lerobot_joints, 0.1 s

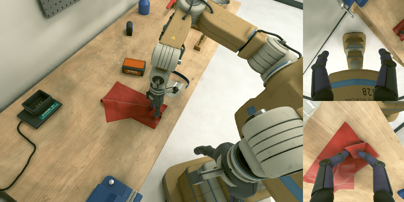R joints 110 50 -120 113 -71 5 63, 355 -349 25, 0 0 -100, 5 100 0, 21, tips 0 -20 146, 0 18 146. L joints 147 -14 -117 75 -63 62 -89, 347 5 277, 0 0 -100, 0 -100 0, 126, tips 0 75 146, 0 -74 147. Torso joints 507. Camera 536 38 709, -22 -52 -82, -96 27 9
{"right_j1.pos": 110.2, "right_j2.pos": 50.4, "right_j3.pos": -120.4, "right_j4.pos": 112.6, "right_j5.pos": -71.1, "right_j6.pos": 5.0, "right_j7.pos": 62.7, "right_grip.pos": 17, "right_thumb_x.pos": 0.0, "right_thumb_y.pos": -19.9, "right_thumb_z.pos": 145.9, "right_index_x.pos": 0.0, "right_index_y.pos": 18.0, "right_index_z.pos": 146.0, "left_j1.pos": 146.9, "left_j2.pos": -13.8, "left_j3.pos": -116.9, "left_j4.pos": 75.0, "left_j5.pos": -63.1, "left_j6.pos": 62.4, "left_j7.pos": -89.1, "left_grip.pos": 100, "left_thumb_x.pos": 0.0, "left_thumb_y.pos": 74.6, "left_thumb_z.pos": 146.0, "left_index_x.pos": 0.0, "left_index_y.pos": -74.1, "left_index_z.pos": 146.5, "t1.pos": 507.1}

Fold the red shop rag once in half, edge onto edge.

{"right_j1.pos": 110.2, "right_j2.pos": 50.4, "right_j3.pos": -120.4, "right_j4.pos": 112.7, "right_j5.pos": -71.1, "right_j6.pos": 5.0, "right_j7.pos": 62.7, "right_grip.pos": 20, "right_thumb_x.pos": 0.0, "right_thumb_y.pos": -21.2, "right_thumb_z.pos": 146.0, "right_index_x.pos": 0.0, "right_index_y.pos": 21.5, "right_index_z.pos": 146.5, "left_j1.pos": 146.9, "left_j2.pos": -13.8, "left_j3.pos": -116.9, "left_j4.pos": 75.0, "left_j5.pos": -63.1, "left_j6.pos": 62.4, "left_j7.pos": -89.1, "left_grip.pos": 100, "left_thumb_x.pos": 0.0, "left_thumb_y.pos": 74.6, "left_thumb_z.pos": 146.0, "left_index_x.pos": 0.0, "left_index_y.pos": -74.1, "left_index_z.pos": 146.5, "t1.pos": 507.1}
